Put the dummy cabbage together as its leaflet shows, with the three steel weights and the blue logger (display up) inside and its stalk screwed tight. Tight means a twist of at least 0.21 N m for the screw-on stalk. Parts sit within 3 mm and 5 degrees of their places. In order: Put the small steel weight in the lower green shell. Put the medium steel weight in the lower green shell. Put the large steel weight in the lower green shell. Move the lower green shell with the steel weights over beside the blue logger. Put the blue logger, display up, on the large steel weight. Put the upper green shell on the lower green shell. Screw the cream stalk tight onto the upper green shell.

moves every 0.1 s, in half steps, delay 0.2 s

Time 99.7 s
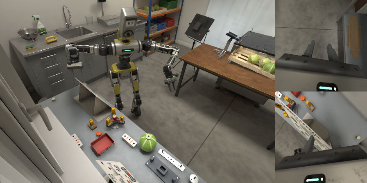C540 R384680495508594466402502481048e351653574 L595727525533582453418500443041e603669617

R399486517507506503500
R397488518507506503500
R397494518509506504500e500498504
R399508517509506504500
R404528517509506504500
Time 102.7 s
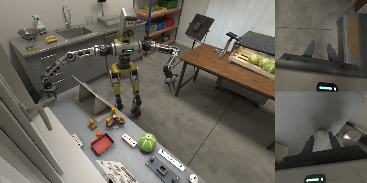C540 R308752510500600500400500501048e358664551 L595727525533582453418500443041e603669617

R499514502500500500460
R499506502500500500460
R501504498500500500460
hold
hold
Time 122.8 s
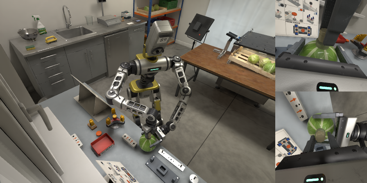C540 R530724397500600500576500565042e466667431 L524734394414514452451500587102e602687472

R499502497500510500460
R501502498500526500460
R502502501503552499490
R502502501503582499490
R502502501501602498490
R504502501501610498500
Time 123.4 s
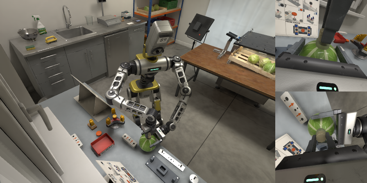C540 R529724397500600500592500539031e466668431 L524734394414514452451500587102e602687472

R504502500503610499500
R504502500501610498500e500498500
R504502501501610498500
R504502500501610498500
R504502500501610498500
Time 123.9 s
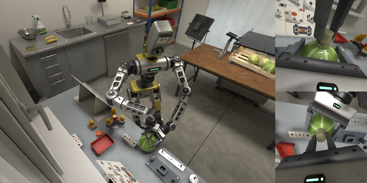C540 R529724397500600499581500442031e466668431 L524734394414514452451500587102e602687472

R504502500501610498500
R504502500499610497500
R504502500499610497500
R505502498499610497500
R505502498499610497500
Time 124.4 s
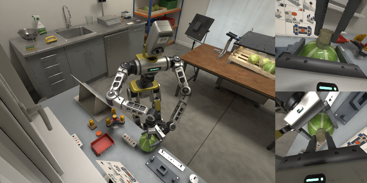C540 R529724397500600499490499400031e466670432 L524734394414514452451500587102e602687472

R505502498499610497500
R503502497501610498500
R503502497501610498500
R503502497500610500500
R503502497500610500500
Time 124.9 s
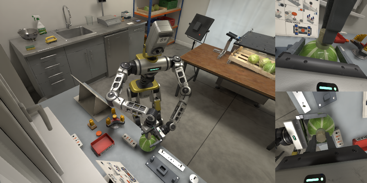C540 R529724397500600500409500458031e466672432 L524734394414514452451500587102e602687472

R503502497499612497500
R503502497499612497500
R503502497500610500500
R503502499501610498500
R503502499501610498500
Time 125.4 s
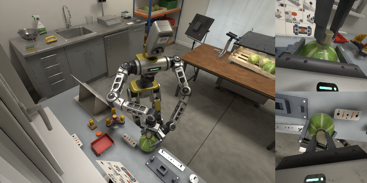C540 R529724397499600500418500557031e467675432 L524734394414514452451500587102e602687472

R503502499501610498500
R503502499501610498500
R503502499501584498500
R503502499500540500500
hold
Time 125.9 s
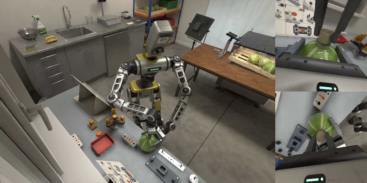C540 R529724397500600500506500600031e467678433 L524734394414514452451500587102e602687472

hold
R501502498501484498514
R501502498501464498511
R501502498500430500500
R501502498500398500500
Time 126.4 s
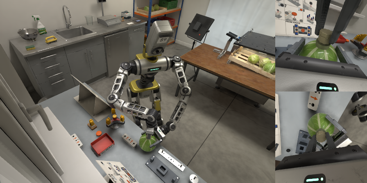C540 R529724397500600501508499600044e467677433 L524734394414514452451500587102e602687472

R501502498500386500500
R499500497500384500500
R499502497500384500500
R499502497500384500500
R501502498501384498500
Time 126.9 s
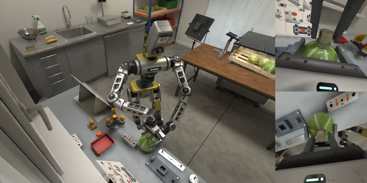C540 R530724397500600500422500562042e467675432 L524734394414514452451500587102e602687472

R501500498501384498500
R498502499500384500500
R499502497500384500500
R499502497500384500500
R499502497500384500500
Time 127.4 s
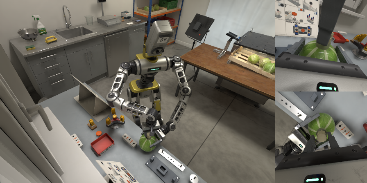C540 R530724398500600500410500457042e466672432 L524734394414514452451500587102e602687472

R501502498500384500500
R501502498500384500500
R501500498500384500500
R501500498500384500500
R501502498502384501500
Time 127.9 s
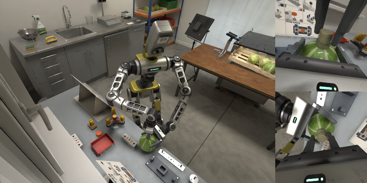C540 R530724398500600500487500401042e466671432 L524734394414514452451500587102e602687472

R499502497502384501500
R499502497500384500500
R499502497500384500500
R501502498500384500500
R501502498500384500500
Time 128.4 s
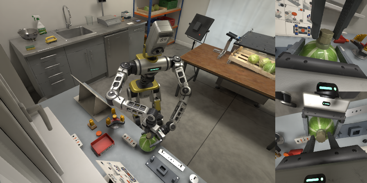C540 R529724398500600499589500454042e466669431 L524734394414514452451500587102e602687472

R501502498500384500500
R501502498500392500500
R499502497500434500500
R499500497500476500500
hold
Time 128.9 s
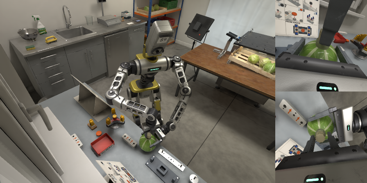C540 R530723398501600499585500552042e465668431 L524734394414514452451500587102e602687472

R501502498
R501504498502504501460
R501504498502516501460
R499502497500536500460
R502502501501566498500
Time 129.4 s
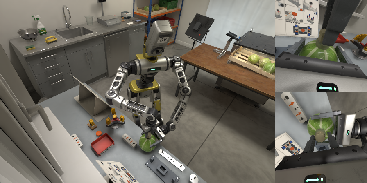C540 R529723397500600499584500554030e465668431 L524734394414514452451500587103e602687472

R502502501501592498500
R504502501501606498500 L504524501505500493497
R504502501501608498500e500498500
R504502501501608496500 L504526501
R504502501501608496500
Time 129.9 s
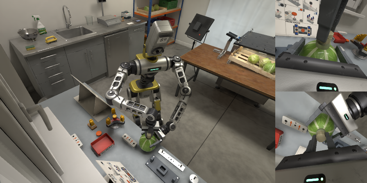C540 R529723397500600499598500481030e465668431 L524734394414515452451500587103e602686472

R504502501501608496500
R504502501501608496500
R504502501501608496500
R504502501500608496500
R504502501499608497500
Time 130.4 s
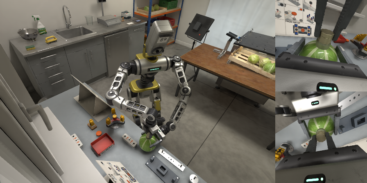C540 R529723397500600499545499410030e466669431 L524734394414515452451500587103e602686472

R504502501501608498500
R504502501501608498500
R504502501499608497500
R504502501501608498500
R504502501501608498500
